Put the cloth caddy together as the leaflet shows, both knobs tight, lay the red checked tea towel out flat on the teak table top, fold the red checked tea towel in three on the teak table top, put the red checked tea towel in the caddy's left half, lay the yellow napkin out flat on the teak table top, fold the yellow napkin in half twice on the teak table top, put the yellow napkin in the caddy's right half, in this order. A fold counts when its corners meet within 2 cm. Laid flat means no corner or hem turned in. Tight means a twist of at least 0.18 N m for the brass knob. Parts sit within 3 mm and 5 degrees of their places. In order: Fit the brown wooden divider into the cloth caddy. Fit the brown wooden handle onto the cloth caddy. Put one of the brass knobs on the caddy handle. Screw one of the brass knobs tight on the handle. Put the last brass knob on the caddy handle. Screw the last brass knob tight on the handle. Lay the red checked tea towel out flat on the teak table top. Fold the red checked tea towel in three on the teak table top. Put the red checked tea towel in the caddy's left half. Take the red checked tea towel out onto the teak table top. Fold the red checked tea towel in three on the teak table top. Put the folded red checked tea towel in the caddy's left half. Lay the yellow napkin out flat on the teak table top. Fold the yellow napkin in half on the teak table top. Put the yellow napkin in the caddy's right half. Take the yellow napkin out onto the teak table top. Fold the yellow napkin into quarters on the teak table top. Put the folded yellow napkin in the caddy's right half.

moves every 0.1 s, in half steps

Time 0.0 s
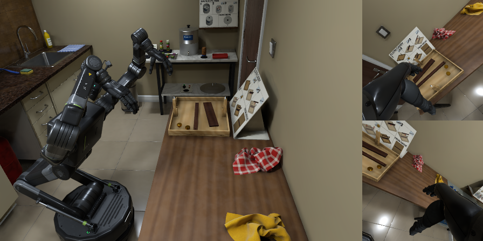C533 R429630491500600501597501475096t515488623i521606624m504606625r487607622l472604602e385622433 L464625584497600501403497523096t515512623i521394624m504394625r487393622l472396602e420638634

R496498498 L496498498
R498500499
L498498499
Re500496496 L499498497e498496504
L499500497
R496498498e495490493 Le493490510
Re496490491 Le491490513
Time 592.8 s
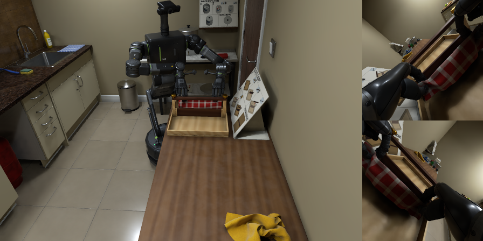C533 R494684608498595469514470406002t516542622i523559625m507558625r490543556l478542551e415634630 L546683603498595470529529591001t518460623i524444625m507444624r490457556l478458551e578669711

R498510504 L496508500503500499500
R498508504504500497500 L496510503504500500500
R499506506506500497500 L497508505507500499500
R501504507510500498500 L497506505510500498500
R499504511512500499500 L496504507512500499500
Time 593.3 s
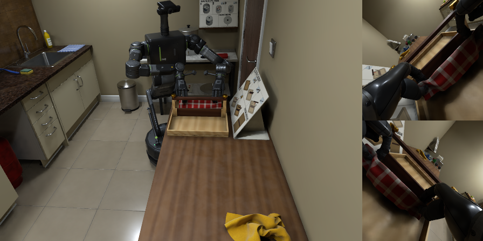C533 R495687609500597475513475404002t516542622i523559625m507558625r490543556l478542551e415636630 L546686604498597476529523593001t518460623i524444625m507444624r490457556l478458551e578669710

R499502511510500498500 L497502510512500499500
R499502511510500498500 L498502512510500498500
R501502512510500498500 L501502512508500497500
R501502512507500499500 L501502512507500499500
R499502511507500499500 L501500512509500500500
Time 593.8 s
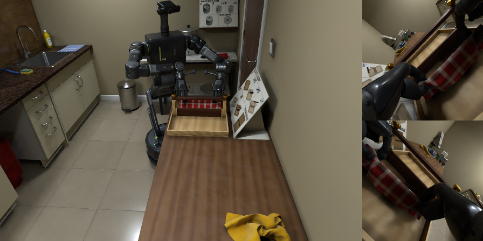C533 R495688612501598482513482402002t516542622i523559625m507558625r490543556l478542551e414637630 L546687606499599484529516594001t518460623i524444625m507444624r490457556l478458551e578668709

R498500512507500499500 L500500513509500500500
R498500512510500498500 L498500512508500497500
R499502511510500498500 L498500512510500498500
R500502509510500498500 L499500511510500498500
R500502509510500498500 L499500511512500499500
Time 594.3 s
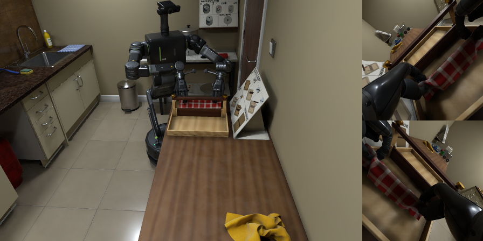C533 R495689615502599490513490401002t516542622i523559625m507558625r490543556l478542551e414638630 L547688609500600492529508595001t518460623i524444625m507444624r490457556l478458551e579666708

R499500511512500499500 L499502511512500499500
R499502511512500499500 L499502511512500499500
R499500511513500498500 L501502512513500498500
R499502511513500498500 L499500511513500498500
R498502512513500498500 L499500511513500498500
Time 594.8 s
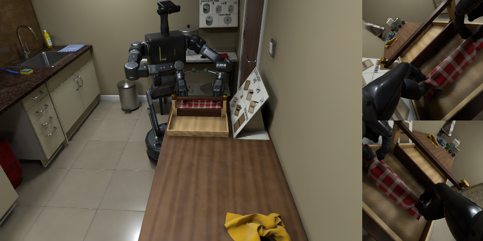C533 R496690618503600501513500401002t516541623i523559625m507558625r490543556l478542551e413639630 L547689612501600503529497596001t518460623i524444625m507444624r490457556l478458551e578665706

R498502512512500499500e498498499 L499500511512500499500
R498500512512500499500 L499500511512500499500
R501500512513500498500 L499500511513500498500
R500500509513500498500 L499500511513500498500
R498500508510500498500 L498500508510500498500
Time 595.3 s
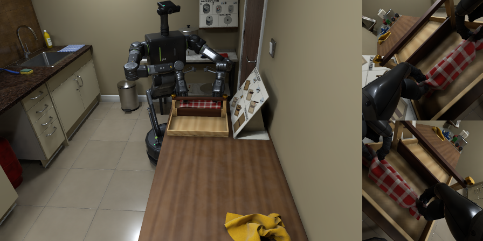C533 R496691621504599511513511401002t516541623i523558625m507558625r490543556l478542551e412640630 L547690615502599513529487595001t518460623i524444625m507444624r490457556l478458551e578663704

R497500505
L498498504503500499500
hold
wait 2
R497498501499500502500t501512496i499493498m499493497 L497498501498500499500
R497498501498500504500t501510496i499494498 L497498501496500498500t499489496i499506498m499504498r500501502l500501501
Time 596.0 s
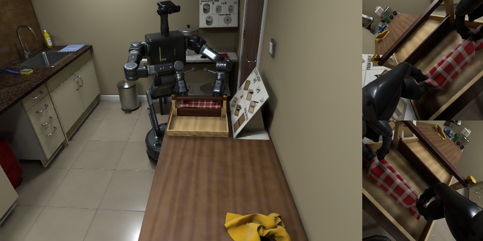C533 R496691621504599512513512402002t516541623i523558625m506558625r490543556l478542551e412640630 L547690615502599515529485595001t518460623i524444625m507444624r490457556l478458551e578663703

R500498500497500505500t500506498i499496499m500496498r500499502l500499501 L499500502495500497500t498500499i499499499m500499500r500501504l501502506
R500500500t500498500i500499500m500500499r500499504l501499503 Lt498505501i500497500m500497501r500502508l500501506
R499500502498500504500t499489501i500505500m500506500r500496507l501497506 L499500502496500500500t498511501i500491500m500492501l500501504
R497500501495500504500t499491502i501503501m500504501r500498508l501498507 L499500502496502500500t498508501i500494501m500495501r500500504l500500502
Rt499487501i501508500m500509501 L499498502494502499500t499509500i500492500m500492500r500500502l500500502
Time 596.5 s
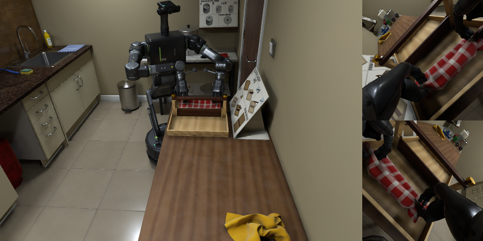C533 R496691621500599510512510401013t515533624i523562625m506562625r490540563l479539557e414639630 L547690615503599511529489595017t515469625i524437625m506437625r490460564l478460557e578664705

R499498502494500499500t500495500i500503500m500503500 L499496502494500499500t500502500i500499500m500498500r500500502
R499498502494500499500t500493500i500507500m500507500l500500501 L497498501493500501500t500505500i500494500m500494500
R497498501494500499500t500499500i500502500m500501500r500500501l500500501 L497498501495500502500t500502500i500498500m500498500
R497498501494500499500t500494500i500507500m500506500 L497498501495500502500t500507500i500493500m500493500l501501501
R497498501494500499500t500498500i500502500m500502500 L498498499495500502500t500502500i500499500m500499500
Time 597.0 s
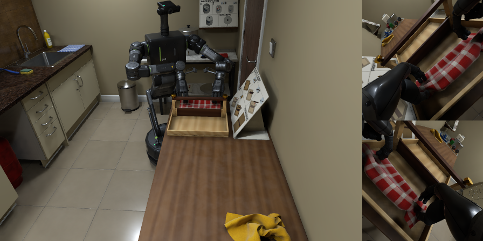C533 R496691620500600505512505401028t514525624i524568625m506568625r490540566l479539560e415639630 L547690615503600506529494595029t515475624i524431625m506431625r490460566l478460559e579665707

R497498501494500499500t501493500i500507500m500507500 L499498502495500502500t500506500i500494500m500494500
R497498501494500499500t501491500i500509500m500509500 L499498502495500502500t500509500i500491500m500491500
Ri500508500
Rt500495500 L497498501497500501500i500495500m500495500
hold
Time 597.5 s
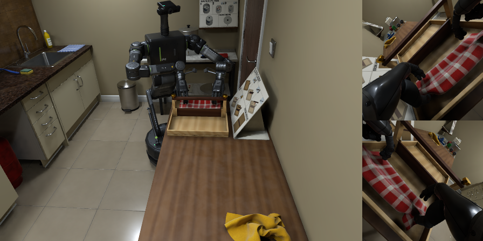C533 R496691620501600501512501401049t515515624i524579625m506579625r490540566l479539560e415639630 L547690615502600502529497596050t515485624i524421625m507421625r490460566l479461559e580666709

hold
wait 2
R498500504502500501500 L497500501503500499500
R498504504504500500500t500499500m500501500 L497502501505500498500t500501500i500499500m500499500
R497506505506500501500 L499504502508502497500
R495506504509498500500 L499504502509502496500
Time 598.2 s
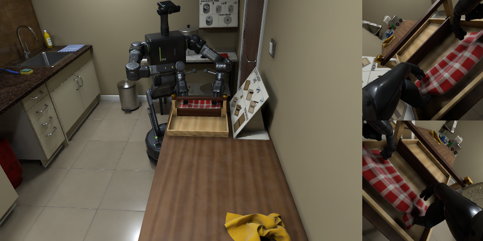C533 R496692621500600504512504401051t515514624i524579625m506580625r490540566l479539560e415640630 L547691615502600505530494595051t515486624i524420625m507420625r490460566l479461559e579665708

R495506506511498501500i500501500 L499504502509502496500t500501500i500499500m500499500
R495508506511498501500 L499506502509502496500i500499500
R495508506511498501500 L501506503511502497500t500502500i500498500m500498500
R495508506511498501500 L502506501511502497500
R493506505511498501500 L502506501511502497500
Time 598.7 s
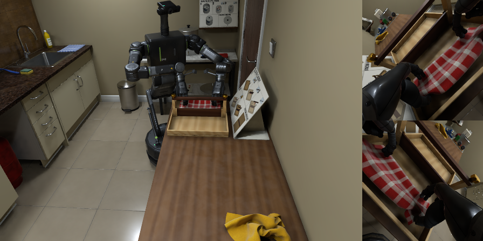C533 R495695622499599513514513402051t515514624i524580625m506580625r490540566l479539560e413641630 L548693615505599514531485594055t515488624i524418625m507418625r490460566l479461559e578664704

R495506506511498501500e496498500 L502506501509502496500
R495506504509500500500 L499504502506500497500
R496504503506500501500 L499502502505500498500
L499500502503500499500
hold
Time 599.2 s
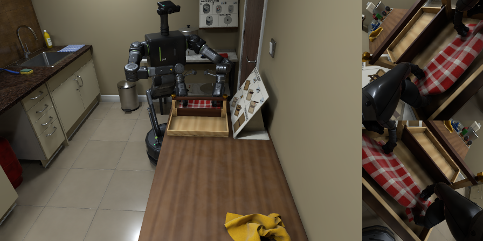C533 R494696623498598520514520403051t515514624i524580625m506580625r490540566l479539560e413641630 L549695616507598520531479593055t515488624i524418625m507418625r490460566l479461559e576663702

hold
hold
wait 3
R498500504 L500500500
R500500504498498499500
L499502502
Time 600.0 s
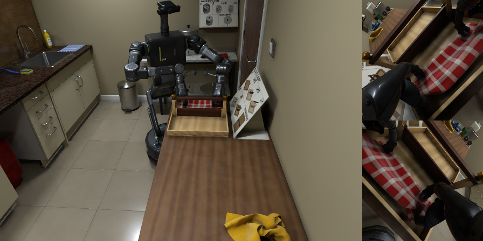C533 R494696623498598519515519403051t515514624i524580625m506580625r490540566l479539560e413642630 L549695615507598519531479593055t515488624i524418625m507418625r490460566l479461559e576663702

R499500502 L499500502498502499500
L499500502
R497502501 L499500502
hold
R497502501t500497500i500502500m500503500 L499500502t500502500i500498500m500498500
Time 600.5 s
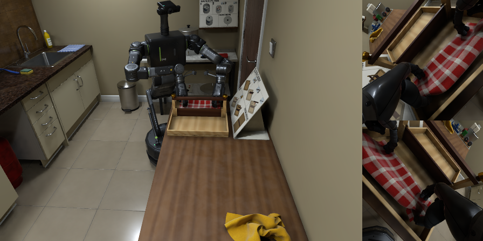C533 R494697623498598519515519403051t515514624i524580625m506580625r490540566l479539560e413642630 L549696615508598518532480593056t515488624i524418625m507418625r490460566l479461559e577663702

R496500498i500503500 L498500499m500497500
R496500498498500499500t500496500i500505500m500506500 L499502497t500504500i500496500m500495500
R496500495i500506500 L497502496497500501500m499496500
R497500494496500498500t500496500i500507500m500507500 L499500497t501504500i500496500m499495500
R495500493i500506500m500506501 L499500497497500501500i500496500m499495500
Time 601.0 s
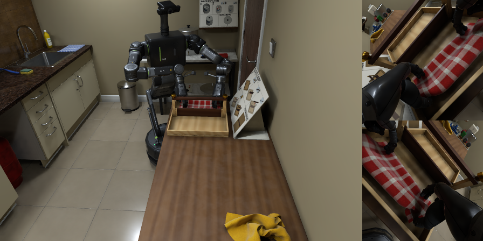C533 R494697622499599517516517403063t515509624i524586625m506586625r490540566l479539560e412642630 L549696615507598517532481593064t515493624i524414626m506413625r490460566l479461559e576664702

R497500494t500496500i500507500m500507501 L500500496t500503500i500494500m500493500
R496500495497502501500i500502500m500506501 L498500495i500494500
R497500494t500496500i500501500m500509500 L497500496497500501500t500504500i500493499m500493500
R497500494498500499500 L499500497t500503500i500494499
R495500493498500499500t500496500i500502500m499510500 L499498497t500504500i500494499m500494500
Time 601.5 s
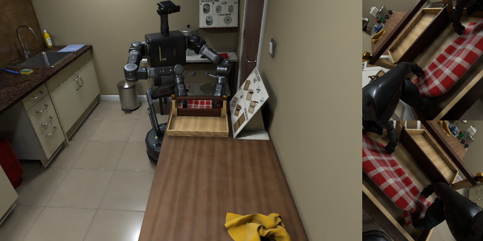C533 R493697621499599515515515402073t515504624i524590625m507592625r490540566l479539560e412642630 L549697614507599515532483593076t515497625i524406625m506407625r490460566l479461559e576664703

R494500495498500499500m499508500 L500498496i500499501
R496500495t500496500i500503500m499507500 L498500495t500503500i500500501m500493501
R496498495498500499500m500503500 L500500496498500499500
R497500494t500496500i500504500m500504500 L499500497497500501500t500503500i500499500m500494500
R497500494498500499500m501502500 L500500496m500494500
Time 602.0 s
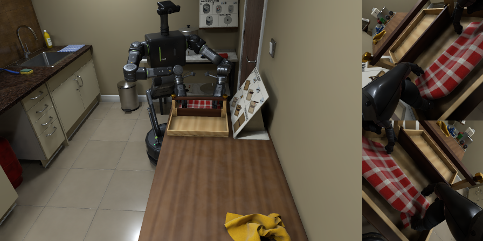C533 R493697619499599514515514402083t515498624i524595625m506598625r490540566l479539560e411642630 L549697612506599514533485593084t515502624i524404626m506401625r490460566l479461559e576664702

R497500494t500497500i500504500 Lt500504500i500497500m500493500
R496500495498500499500t500498500 L498498495m500497500
R497500496m500503500
Lm500499500
hold
Lm499500500
hold
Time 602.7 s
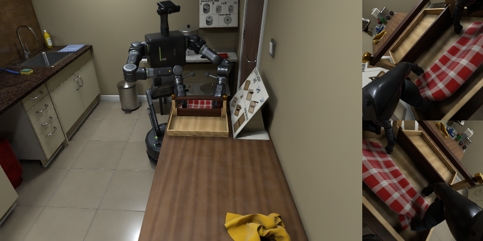C533 R493698618500599512515512402087t515496624i524598625m506598625r490540566l479539560e410642630 L549697611506599514533485593090t515505624i524402626m506400625r490460566l479461559e575664701

R497498501500500500500t500501500m500501500 L499498502497500501500t500499500i500501500m500501500
R499492502496500500500i500499500m500500501 L499492502495498502500t500496501m500501500
R500484504489500499500t500502500i500497500m500498500 L500484504489498503500t500491501i500504500m500504500r500500497l500500498
R501478507485500499500t500504501i500498500r500500499 L497478505486500506500t500489501i500504501m500505500l501500497
R498478508485500499500t500509501i500496501m500495500r500500497l500500498 L498478508486500506500t500490501i500505501m500506500r500500497
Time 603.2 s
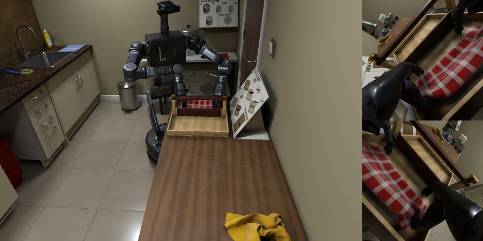C533 R493695618500600505515505401082t515499625i524596625m507596625r490540566l479539560e410641630 L549694611503600506532493594076t515496626i524406626m506404625r490460563l479461557e577665705

R502486510t500504500i500496500r500499500l501500500 L497486510t500502499i500502500m500503500r500500502l500500502
R502494513t500504499i500496500m500495500r500500501l500500501 L498494512t500502499m500502500l500500502
R502498514m500495500l500500501 L495498513t500506499i500497499m500502500l500500502
R502498514t500505500i500495500m500493500 L497498514t500499499i500503499m500505500l500500501
R503496515t500505500i500491500 L497498514t500497500i500503500m500505500
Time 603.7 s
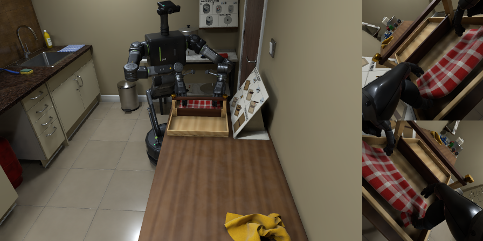C533 R493694621500600503515503401068t515506624i524589626m506588625r490540566l479539560e412641630 L549693614502600504532495595073t515497625i524408625m506410625r490460566l479461559e579666708

R504498518502500501500t500508500i500489500m500493500 L497498514t500494500i500506500m500507500
R504498518t500509500i500490500 L497498514i500505500
R503500515503500499500t500504500i500495500m500495500 L498500512501500498500t500497500m500505500
R502504510504500500500t500503500i500497500m500495500 L496502507504500497500t500497500i500504500m500505500
R498508504509500500500t500503500m500495500 L496504503508500497500t500497500i500505500
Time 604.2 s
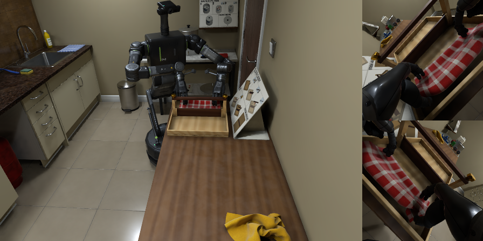C533 R495694624500600505515505401050t515514624i524578626m506580626r490540566l479539560e414642630 L549694617503600506532493594060t515491625i524415625m506418625r490460566l479461560e580666710

R498510499511500501500t500504500i500496500m500498500 L498506499509500496500t500497500i500505500
R499508497512500502500t500501500i500499500m500498500 L496508498509500496500t500496500
R500508500512500502500t500502500i500498500m500498500 L497510501509500496500t500498500i500501500m500502500
R499506502511500501500t500501500i500501500 L497508501508500497500t500493499i500504500m500505499r500500498l500500498
R497504501 L497502501505500498500t501488499i500507500m500508499r500500497l501500497
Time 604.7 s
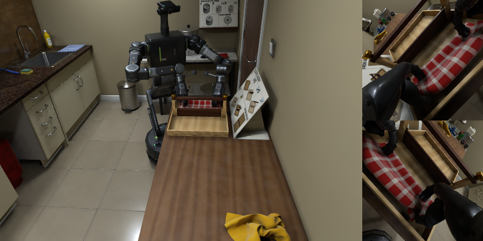C533 R495697624498599515515515402044t515517624i524576626m506576626r490540566l479539560e414643631 L549696617506599514532485594049t515485624i524421625m506422625r490460565l479461559e578665706

Lt501490499
Li500505500m500505500r500500497l501499497
Lt500498500i500503500m500504500r500500497
Lt499500500l500500498
Li500502499m500503500r500499498l500499499
Lr500499500
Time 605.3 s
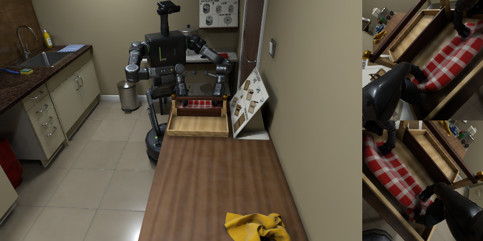C533 R495697624498599515515515402044t515517624i524576626m506576625r490540566l479539560e413643631 L549696617506599514532485594033t515477624i523429625m506430625r490459560l479460554e578665706

R499500502i500501499 L499500502501500498500t500501500i500501500r500499501l500500501
R497502501 L498500504t500502501r500500502l500501502
L496500503503500499500r500500503l500501503
R497502501 L498502504
R497504501i500500501m500501500 L498504504t500499500r500500502
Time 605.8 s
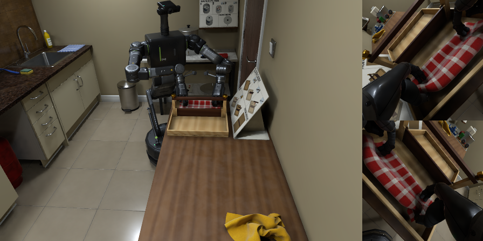C533 R495697624498599515515515402044t515518624i524577625m507576625r490540566l479539560e413644631 L549697617506599515532484593035t515480625i523429625m506431625r490459563l479460557e578665705

L498504504l500500501
L498504504i500501500
Rm499502500 L499506502
Lr500501501
hold
R497504501t500498500i500502500m500503501 L499502502t500501500i500499500m500499501l501500501
L498496499500500500500t500504500i500495500m500494501
R496504498500500500500t499496500i500504500m500505501 L498492499m500493501r500500501
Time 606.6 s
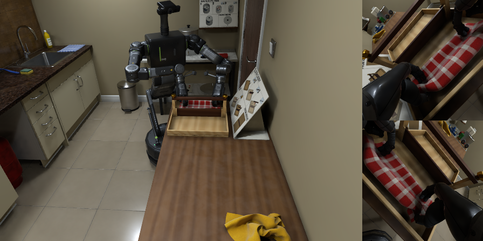C533 R495697624499599515515515402045t515516624i524576625m506577625r490540566l479539560e413644631 L549697617506599515532484593035t515480624i523429625m506431625r490460565l479461559e578665706

R495504497 L497492496t500509500i500489500m500487500l500500501
R496504495t500498500i500506500m501507501 L498492495t500503500i500496500m500494500
R496504495500500500500i500506500 L498496495498500499500t500506500i500493500m500492500
R496504495t500498500i500507500m501507501 L499496497t500502500i500498500m500498500
R496504495498500499500i500507500m500507501 L499498497t500506500i500494500m500495500
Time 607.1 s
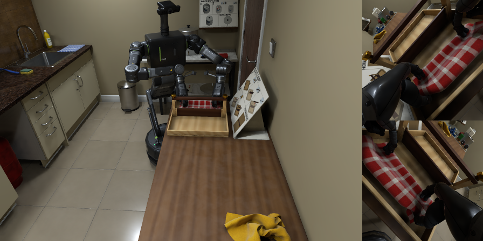C533 R495698623499599514516514402051t515513624i523579625m506579625r490540566l479539560e413644631 L549696616506599514532485594055t515488625i523418625m506418625r490460566l479461560e577665705

R494504495t500498500i500508500m500509501 Lt500503500i500497500
R494504495i500508500m500509501 L498498495499500502500t500504500i500496500m500496500
R494504495499502502500t500498500i501508501m500510501 Lt500504500i500497500m500497500
R495504493 L497498496i500497500m500497500
Ri501507500m500508501 L497498496498502499500
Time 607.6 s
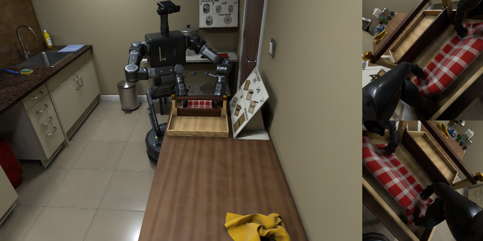C533 R494697622499599512516512402058t514511624i523583626m507584625r490540566l479539560e413644631 L549696615505599513532486594065t515493625i523413625m506413625r490460566l479461560e577665704

R494504495
L498498499
Ri501507500
hold
Rm499505501
Ri500503500
Rt501502500m499502501
Rt501506500i500498500m500498500r500500498l500500498
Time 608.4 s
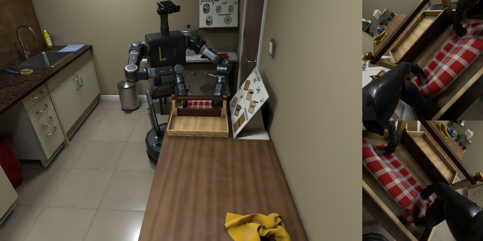C533 R494697622499599512515512402061t515510624i524586626m506585625r490540566l479539560e412644631 L549696614506599513533486594067t515494625i523412625m506412625r490460566l479461560e577665704

R496504503t501508500i500497500m500497500r500500497
R497504505i500497500m500497500l501500497
R497502510i500497500m500497500r500500497
R496502512t500501500r500500497l500500498
R497502514r500501498l500501499
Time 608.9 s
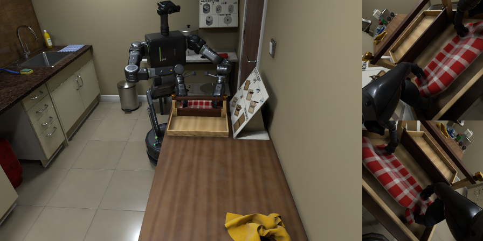C533 R494698622499599512515512402051t516518624i524584625m507582625r490540562l479539556e413644631 L549696614506599513533486594067t515494625i523412625m506412625r490460566l479461560e577665704

R498502512t499499500m500498500r500501500
R499504511l500500501
R499504511r500500502
R500502513t500499500m500499500
R500502513r500500502l500500501
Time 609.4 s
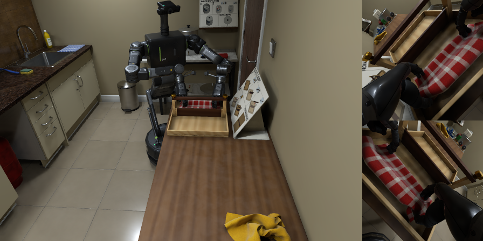C533 R494698624499599512515512402051t515517624i524584625m507581625r490541563l479539557e413644631 L549696614506599513533486594067t515494625i523412625m506412625r490460566l479461560e577665704

Rl500500501
Rt500495500i500498500m500502500r500500502l500500502
Rt500493500i500499500m500503500
R499498502500500500500t500494500m500503501r500500502l500500502
Rt500497500i500499500m500503501r500499501
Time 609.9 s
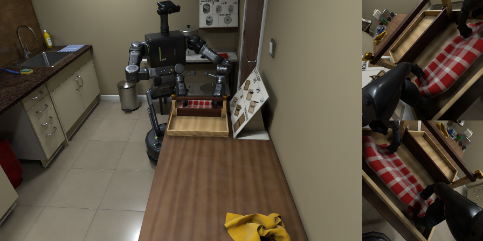C533 R494697625499599512515512402058t515511624i524584625m506583625r490541565l479539559e413644631 L549696614506599513533486594067t515494625i523412625m506412625r490460566l479461560e577665704

hold
Rm500503500
hold
R497498501
R497494501 L499492502
R496488503498500499500 L499488502
R496486503t500501500m499500500 L501486503497500501500t500499500i500501500m500501500
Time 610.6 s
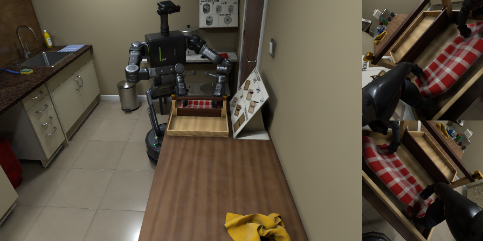C533 R494697625499599511515511402060t515510624i524584625m506586625r490540566l478539560e413644631 L549695614506599513533486594067t515494625i523412625m506412625r490460566l479461560e577665704

R498484504498502499500t500506500i500497500m500496500r500501499l501500499 L500488504
R498486504t500501500i500499500m500497500r500501500l501500500 L500488504
R499486506 L498486504500498500500
R498486504498500499500i500501500r500500501 L499486502
R498484504 L499486502497500501500
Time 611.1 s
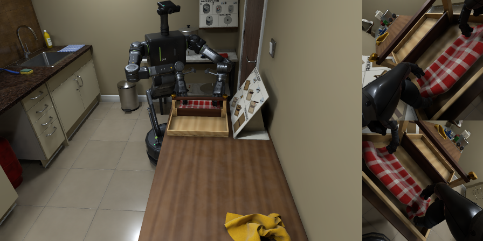C533 R494694626500599510514510402056t515511624i524582625m506583625r490541566l479539560e413643630 L549693615505599512532487594065t515493625i523413625m506413625r490460566l479461560e578664705

R498484504498500499500 L501486503497500501500
R498486504497502501500 L498486504
R498486504 L498486504
R496486503498502499500 L499486502497498501500
R497484501498500499500 L499486502
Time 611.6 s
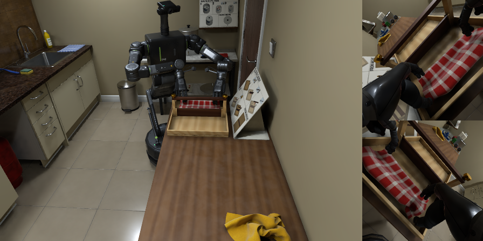C533 R494690626500600509513509401057t515511624i524583625m506583625r490540566l479539560e414641630 L549690615504599510532489594065t515493625i523413625m506413625r490460566l479461560e579663705

R497486501496500498500t500501500i500499500m500499500 L499488502i500501500
R496486503496502500500t501506500i500497500m500497500r500500498l500500499 L499486502497500501500t500495500i500503500m500503500r500500499l500500499
R497488501496502500500t500503500r499500500l499500500 L497486501t500498500r500499500l500501500
R499490497t500504500 L496490498497498501500t500498500m500502500
R499496493498500499500t500508499i500495500m500495499r500500498l500500498 L496494495497498501500t500492499i500505500m500504499r500500498l500500499
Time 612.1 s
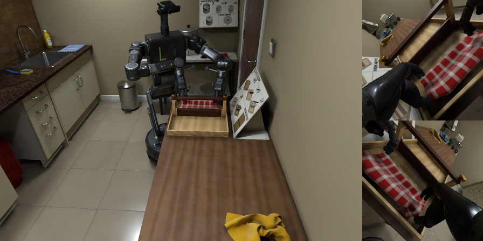C533 R494688626500600506512506401051t515515625i523580625m506580625r490540566l478539560e414640630 L549687615503600508531491595060t515491625i523416625m506416625r490459566l479461559e579663706

R498498490t500501500i500499500m500499500r501500500l501500500 L495498493t500496500m500505500r500501500l500499500
R497500489t500506500i500496500m500496500r500500499l501500499 L493500492t500499500i500502500m500502500
R498498487t500497500i501500500m500500501r500500502l500500501 L494498490t500493500i500505500m500505500r500500499l500500499
R498498487t500499500i500499500r500500501 L494498490t500501500i500501500m500501500r500499501l500500501
R499498488t500498500i500499500m500499500 L496498491498500499500t500501500
